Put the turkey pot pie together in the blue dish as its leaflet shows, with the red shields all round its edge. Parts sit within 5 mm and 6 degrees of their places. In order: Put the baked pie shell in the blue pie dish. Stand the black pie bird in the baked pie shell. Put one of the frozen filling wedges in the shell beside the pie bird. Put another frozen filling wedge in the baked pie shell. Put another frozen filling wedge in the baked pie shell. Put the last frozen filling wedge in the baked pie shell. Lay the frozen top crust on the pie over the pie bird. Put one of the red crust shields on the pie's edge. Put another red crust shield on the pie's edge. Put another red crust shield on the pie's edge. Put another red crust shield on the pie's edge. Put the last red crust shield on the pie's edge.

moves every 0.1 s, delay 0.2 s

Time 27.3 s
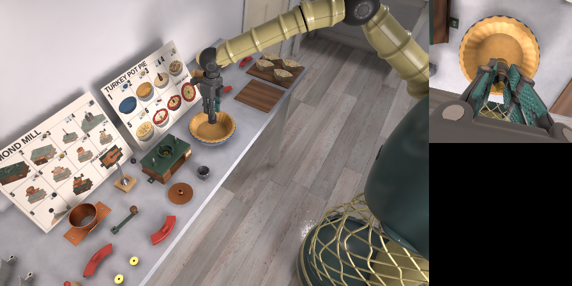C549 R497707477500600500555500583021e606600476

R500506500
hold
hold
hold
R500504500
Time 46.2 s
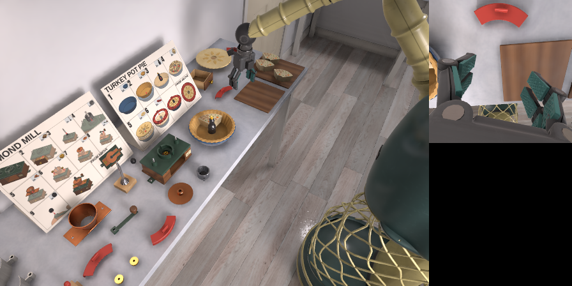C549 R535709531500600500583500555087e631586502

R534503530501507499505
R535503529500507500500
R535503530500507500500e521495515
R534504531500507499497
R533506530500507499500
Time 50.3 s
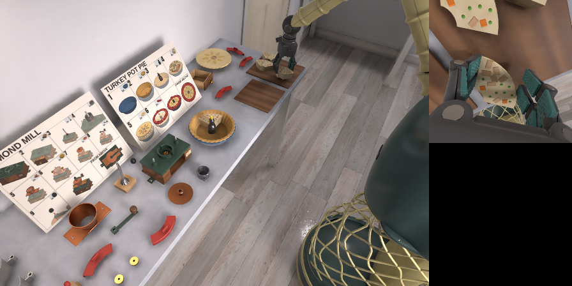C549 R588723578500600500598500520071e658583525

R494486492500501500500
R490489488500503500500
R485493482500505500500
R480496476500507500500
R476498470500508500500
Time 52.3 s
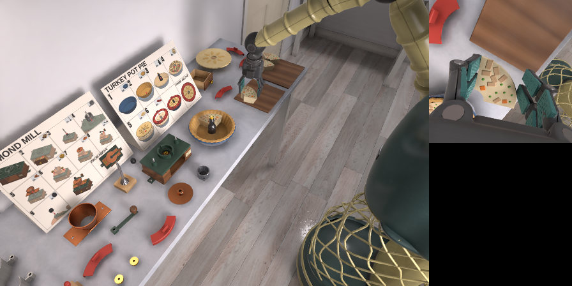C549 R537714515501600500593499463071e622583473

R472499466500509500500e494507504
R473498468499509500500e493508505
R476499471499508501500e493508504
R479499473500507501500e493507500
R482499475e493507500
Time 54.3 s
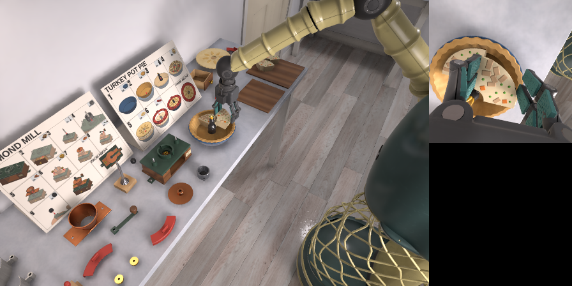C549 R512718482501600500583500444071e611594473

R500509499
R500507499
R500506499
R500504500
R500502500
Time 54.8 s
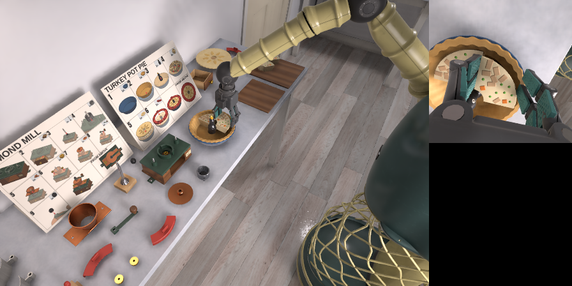C549 R512723482501600500583500444071e609596473

hold
hold
R500500500500499500515
hold
hold
hold
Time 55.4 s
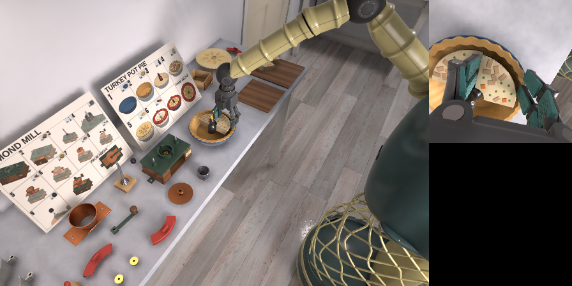C549 R512724482501600500583500445087e609596473

R500496499
R500490500
R500482500
R500476500
R500473500
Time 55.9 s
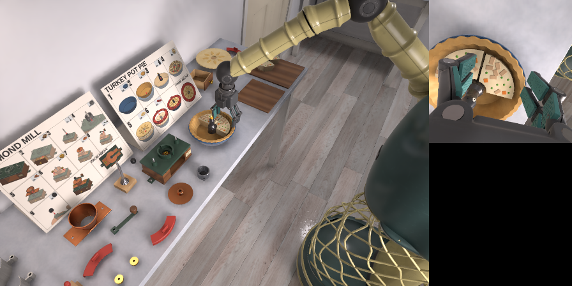C549 R511720482500600500583500445086e611594473

R500472500
R500478500e509491502
R500490499
hold
R500501500
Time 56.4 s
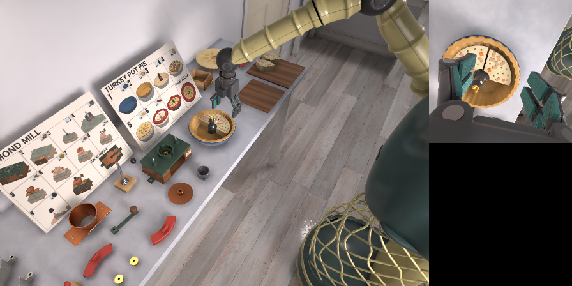C549 R512708482500600500583500445086e615590473

hold
R502499503
R505500509500499500500
R508500516500497500500
R512500523500495500500
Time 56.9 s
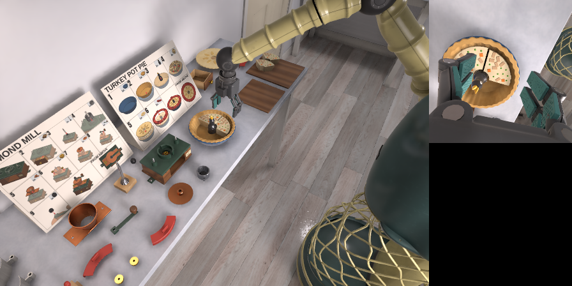C549 R512708484500600500584500445086e615589474

R515500529500494500500
R517499535500493500500
R519500539500492500500e516496531
R521500541500492500500
R521500541500492500504
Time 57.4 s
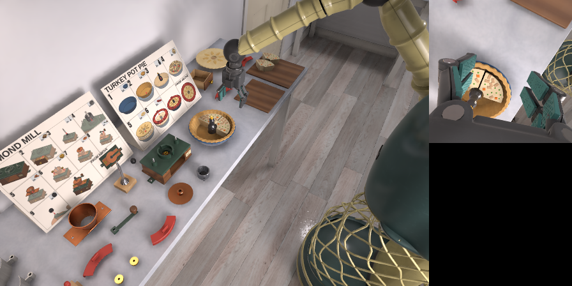C549 R521708501500600500590500456086e622587486

R521500540500492500500
R520500540500492500500e518500531
R520501541500492500497
R521502541500492500500
R521501540501492500500e518503528
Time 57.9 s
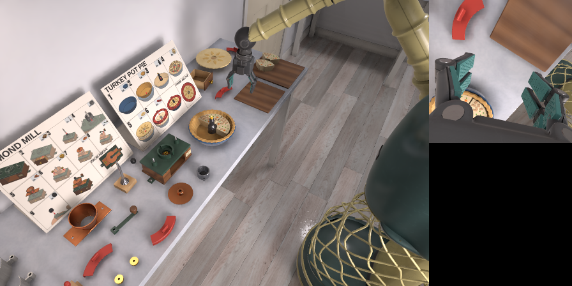C549 R532708524500600499596500470089e631586503

R521501541501492499500
R522502542500492499500
R521503542500493500500
R519502541500493500500e518507526
R519502540501494500500
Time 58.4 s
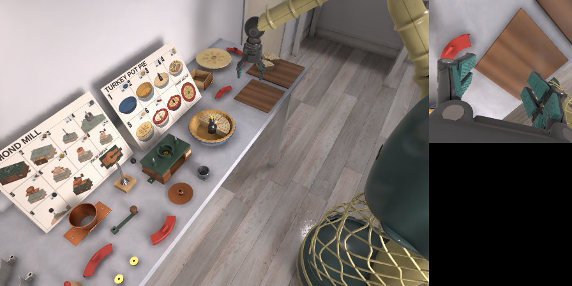C549 R543710547500600499599500485087e642589518

R520503540501495500500
R520503540500494500500e518509524
R520503541500494500500
R521504541500494500500e518511524
R521504540501494500500
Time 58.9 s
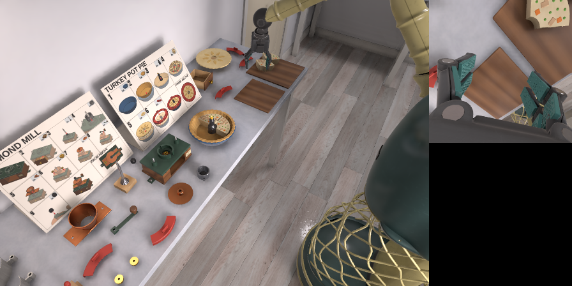C549 R554711569500600499600500497087e651593532

R520504541501495500500
R520505541501495499500e515515522
R520505542500494500500
R520504542500494500500
R520504540501494500500
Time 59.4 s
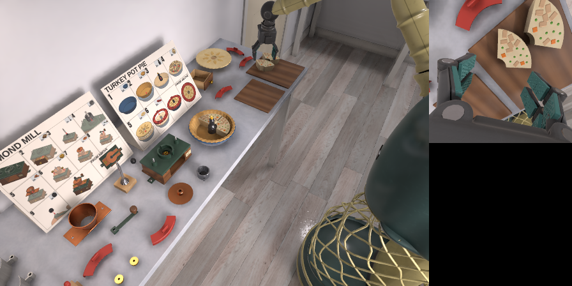C549 R565714592500600499600500508087e661601544

R518503537501494500500
R517503534500495500500
R515503530500496500500e510514513
R511503523501497500500
R508501515501498500500
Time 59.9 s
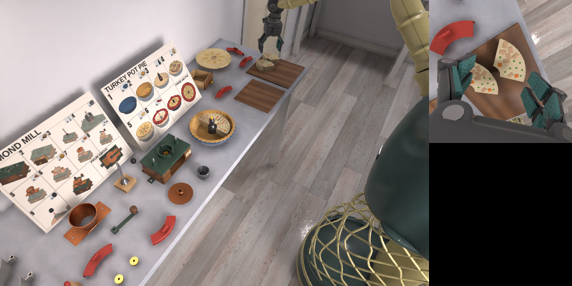C549 R574716612500600499598500518087e667609553

R505500508
hold
hold
hold
hold
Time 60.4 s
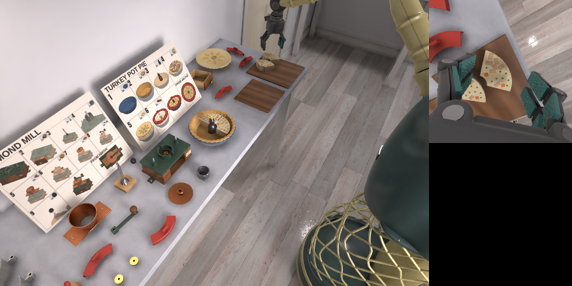C549 R577717617500600500598500520087e668611555

hold
hold
R499499499
hold
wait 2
R500505500
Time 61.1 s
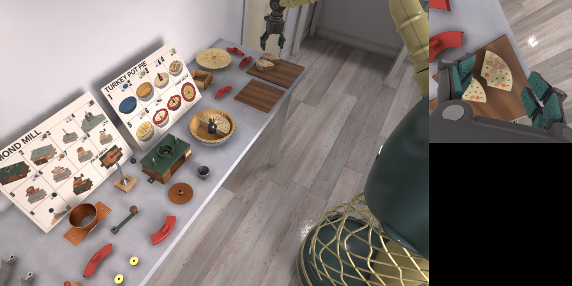C549 R577717617500600500598500520087e668611554

R500511500
R500515500
R500517500500499500500
R500518499e499509505
R500517499
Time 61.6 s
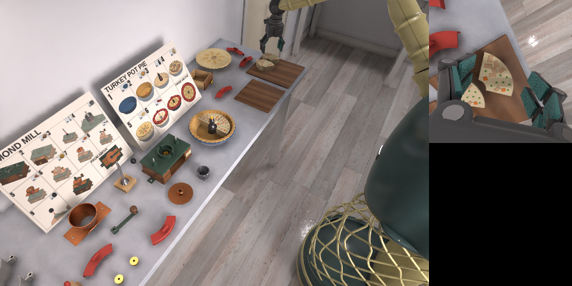C549 R577723617500600500598500520087e666613556

R500514499
R500509499
R500504499
hold
hold
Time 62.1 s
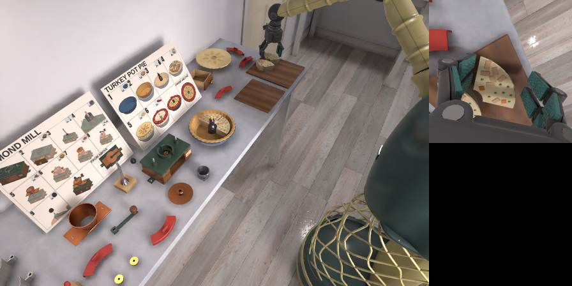C549 R577730617500600500598500521087e665616557

R500499500500500500479
hold
R500500499
R500501499
hold
hold
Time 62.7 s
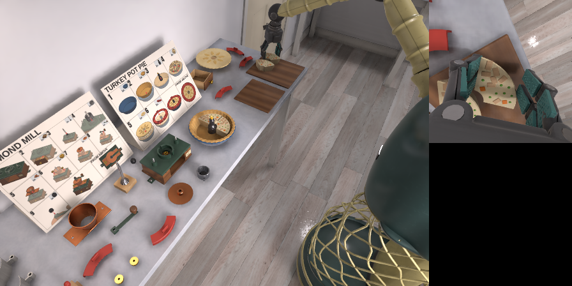C549 R577729617500600500598500521071e665616557

R500494499
R500488499
R500481499
R500478499
R499479498
R498481497e503493497
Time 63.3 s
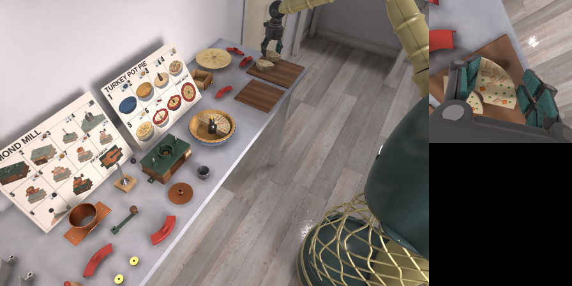C549 R577723617500600500598500521071e667613556

R495483494500498500500
R494486490500495500500
R490490484500492499500
R486492479500489500500
R482494475500487500500e496496496
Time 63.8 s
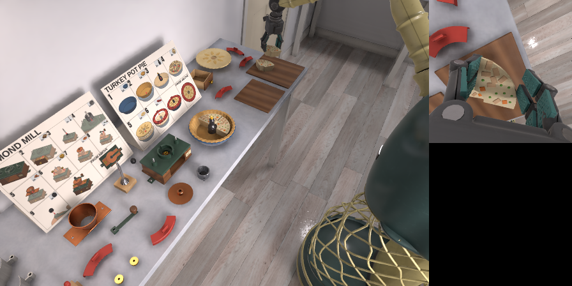C549 R574715613500600500596500528071e667609553

R480495472500485500500
R479496468499484500500
R477495466499484500500
R477494466500484500500e490497493
R477495466500483500500
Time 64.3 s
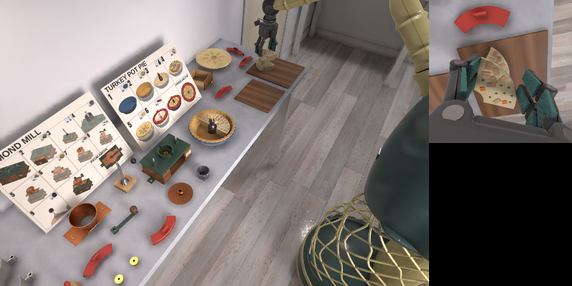C549 R563713597500600500585500553071e663606550

R477496466500483500500
R477495466499484501500
R477495466499484501500e489499495
R477495466500484500500
R477496467500484500500e486501493
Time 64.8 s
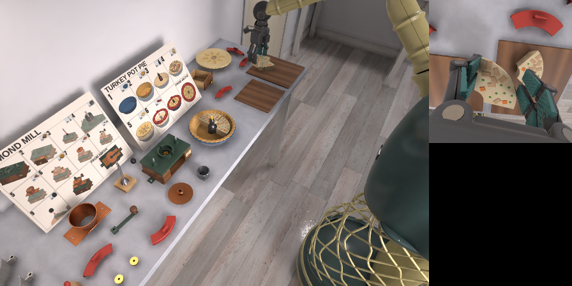C549 R551710578500600500564500577071e656605545

R477496467500483500500
R477495467500483500500
R477494467500484500500e485502493
R477495467499484500500
R478496467499484500500
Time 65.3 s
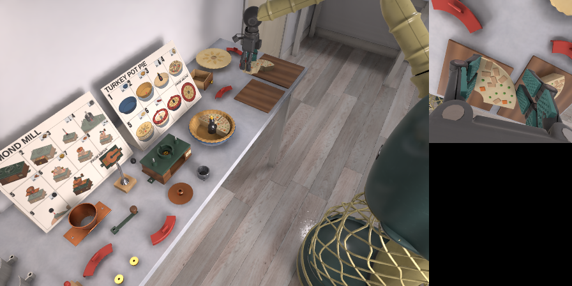C549 R538708560500600500536499593071e648605541

R478497468500484500500
R477496467500483501500
R478495466500483501500e484505491
R478495466500484500500
R478496467500484500500
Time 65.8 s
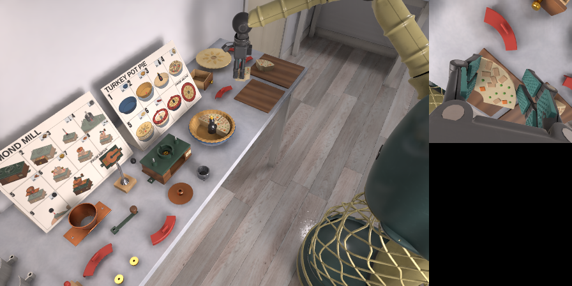C549 R526706542500600500505500600071e639607535

R476496467499484500500
R476496467500483500500e480507490
R477495467500483500500
R477496467500484501500
R477496467500484501500
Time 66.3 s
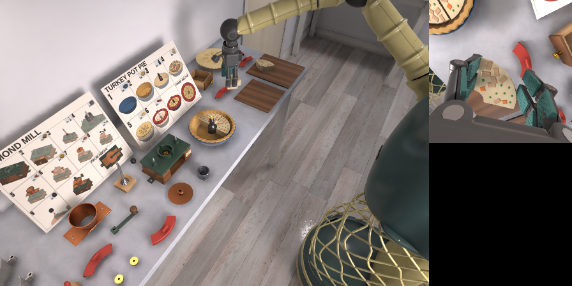C549 R513704524501600500474500597071e628610528

R478495467500484500500e481509486
R479496468500485500500
R480497469500486500500
R482497471500488500500
R483498472500489500500
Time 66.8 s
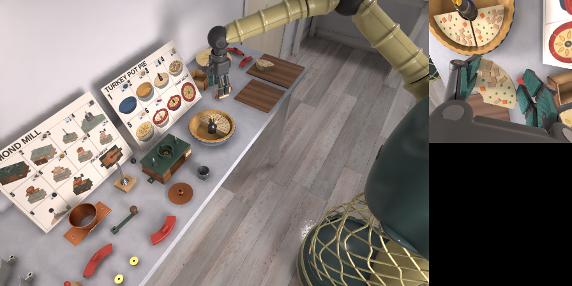C549 R502702506500600500447500585071e617614519

R483500473500490501500
R482500473500491501500e484510486
R482499472500491500500
R483499472500491500500
R483500471500491500500
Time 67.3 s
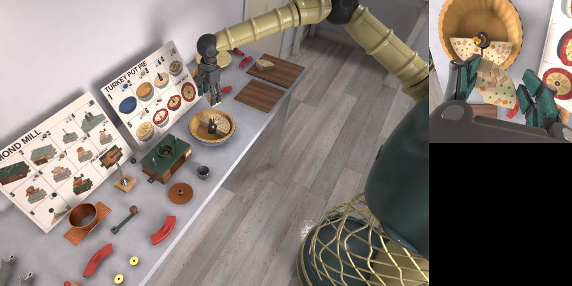C549 R492702491500600500432500573071e608619510

R483499471500491500500
R483500473500491500500
R485502475500492501500e486512484
R487504478500493501500
R491508485500495500500
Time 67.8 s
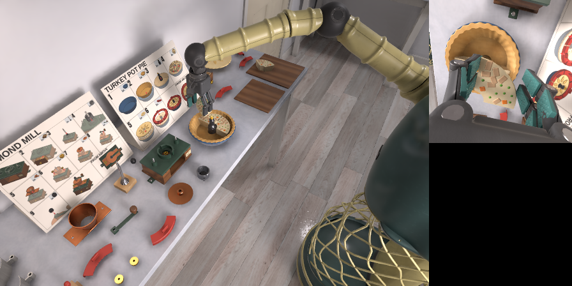C549 R483702476500600500420500560071e599624499

R495512491500497500500
R499516496
R502517499
R502515500
R501512500
